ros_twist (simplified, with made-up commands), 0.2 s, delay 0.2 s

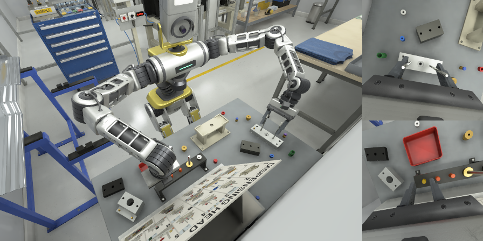R 442 -355 125, -26 0 -97, 1 100 0, 36. L 510 191 90, 2 -42 -91, -100 -7 1, 72. Base. Camera 722 -428 714, -58 36 -73, 57 82 -5

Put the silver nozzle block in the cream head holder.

right_twist: {linear: {x: 0.000, y: 0.000, z: 0.000}, angular: {x: 0.00, y: 0.00, z: 0.00}}
right_gripper: {position: 0.036}
left_twist: {linear: {x: -0.093, y: -0.087, z: 0.150}, angular: {x: -0.01, y: 0.00, z: 0.61}}
left_gripper: {position: 0.061}
cmd_vel: {linear: {x: 0.000, y: 0.000}, angular: {z: 0.00}}
